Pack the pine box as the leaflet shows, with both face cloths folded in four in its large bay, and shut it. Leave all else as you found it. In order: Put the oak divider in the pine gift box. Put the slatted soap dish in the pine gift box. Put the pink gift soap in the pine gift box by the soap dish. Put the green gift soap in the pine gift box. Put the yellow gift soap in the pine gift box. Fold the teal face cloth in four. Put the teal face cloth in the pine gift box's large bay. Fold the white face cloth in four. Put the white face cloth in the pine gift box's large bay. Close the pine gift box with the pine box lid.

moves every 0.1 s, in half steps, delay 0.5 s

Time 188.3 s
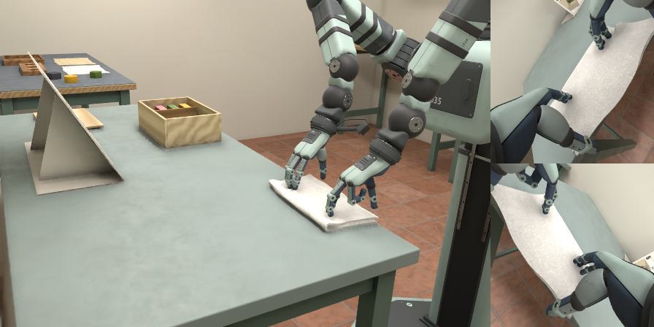C519 R541601505503600503421505438081t512495604i517590603m504595602r489585602e552499564 L559600468505600502596494527081t512506604i520410604m505405603r492466556e610487467

hold
Ri501500500 Lm500502500
Li500500501
Ri501501500m500499500
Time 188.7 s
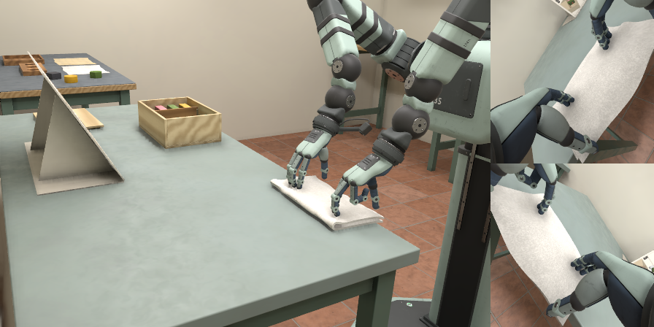C519 R542601505502600502421503438076t512495604i517583606m503585605r489584602e553499563 L560600468504600502596496527077t512505604i520417605m505414605r492466556e610487467

R502500500500500498500 Li499499500m500501500
R500498500502500498500i500501499 L500498500500500498500
R498498500504500496500m501500500 L498496498501500494500m499500500
R496496498505500494500i500501499 L496496496501500492500
R489496493505500492500m500501500 L491496493501498492500i500499500m500499500
R483494489505500494500i500501500 L485496491503498492500
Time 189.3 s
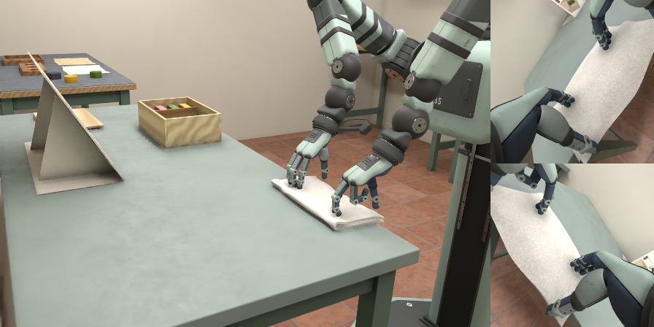C519 R542601505502600502421503438075t513495604i518583606m503582605r489584602e553499563 L560600468504600502596496527075t512505604i520418606m505418605r491466556e610487467

R479496490505500494500 L481496490503500492500
R479496488504500496500m499501500 L477496488501502494500
R477498488502500498500 L479498488502500496500m500499500
R477498488502500498500m500501500 L479498488
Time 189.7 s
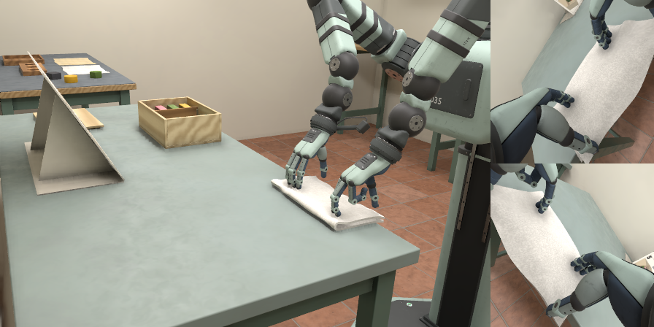C519 R541600505506600505421508439075t513495604i518583605m504582605r489584602e553499564 L559600468508600502596492527075t512505604i519417605m505418605r491466556e610487467

R477498488m500501500 L477498488i501499500
R477498488 L477498486m501499500
R477500488m500501500 L479500488
R477500488 L479500488m500499500
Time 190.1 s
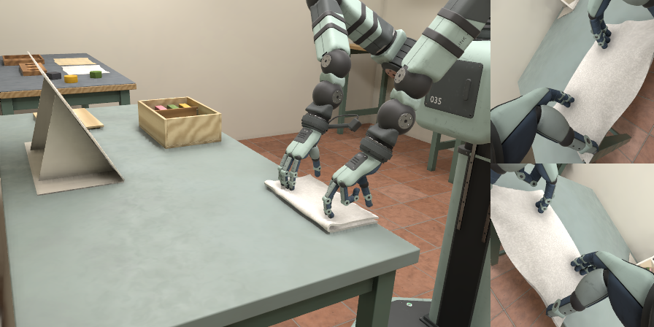C519 R537599503510599507422512439076t513495604i518584605m504583605r489584602e552499564 L555599466513599504595487527076t512505604i520417605m505417605r491466556e610488465

R479498488m500501500 L479500490
R479498490 L481498490
R483500491 L483498491
R485500493 L485500493i499500499
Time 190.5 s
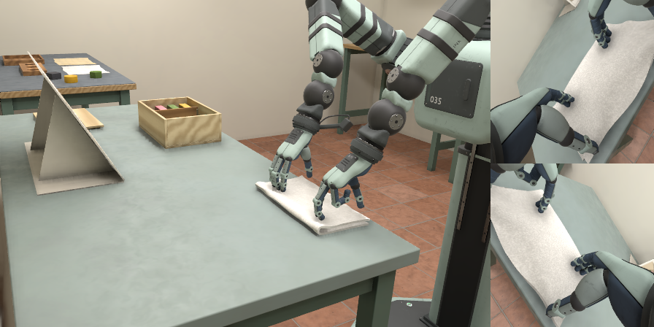C519 R531599500511599508422514439076t513495604i518584605m503583605r489584602e552500563 L550599463514599505595486527077t512505604i520416606m506416605r492466556e609490464

R492500495 L492500495i499500500
R496500496 L496498496
hold
R500498500
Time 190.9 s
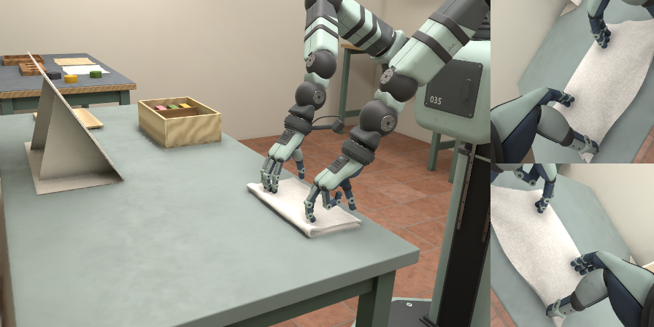C519 R526599498511599508422514439076t513495604i518584605m503584605r489584602e551502561 L545599460514599505595486527077t512505604i521416606m505416605r492466556e607492463

Ri499500500
hold
Rt500503500i500497500m500499499r500498500
R502492502500498502500t500506500i500494500m500495500r500495500 L502494500
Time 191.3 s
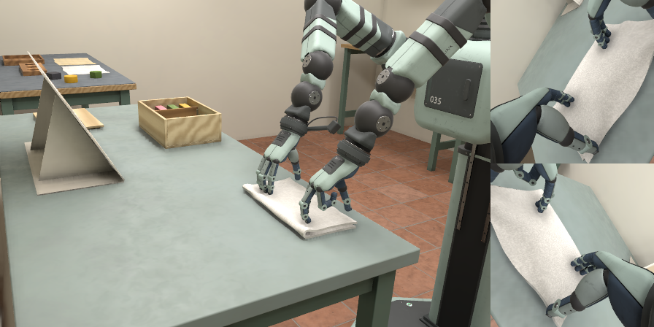C519 R524599497511599508422514439076t513495604i518584605m503584605r489584602e551503560 L543599459514599505595486527077t512505604i520416605m505416605r492466556e606493463

R502482502498496502500m500495500r500495500 L502488500498500502500i500501499
R502464500496494504500m500498500r500494500 L504478500498498504500
R504454500495488506500t500510501i500494501m500496500r500493500e504482526 L506468497498496504500
R504460500495480506500t500501500i500500501m500498500r500499500 L507458493499494506500i500499500
R504474500495472506500t500499500i500501500r500502500 L513450489497494508500m500501500
R503486494494466505500 L524450478497494508500
R503492490494462505500 L535452465497494508500
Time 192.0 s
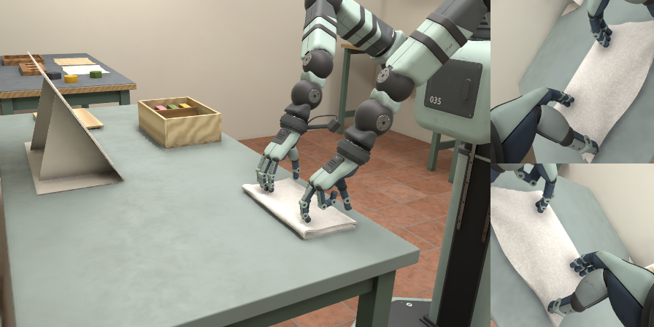C519 R524598497510599508423513438067t513500604i518578605m503580605r489580602e551502561 L543598459513599504595486527077t512505604i520417605m505416605r492466556e607492463

R505496488494462505500 L542458456499494506500
R505496486494462503500t500499500 L548462452499494506500
R504496482496462502500 L552468451498494504500
R504496482496462500500 L554472453498494504500
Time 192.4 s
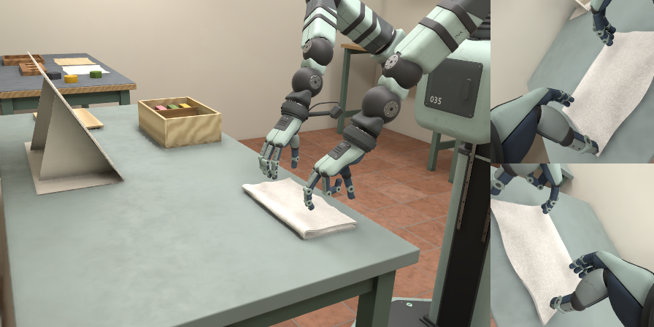C519 R524590496505600505431507428061t513504605i518577606m503577605r489576602e552498567 L544590458508600503595491531077t512505604i520416605m505416605r492466556e612487464

R506498481496462500500 L554474453498494502500
R506498481498464500500 L554476453498496502500
R508500479498462500500 L556474453500496502500
R510500477498462500500 L558472455500496500500
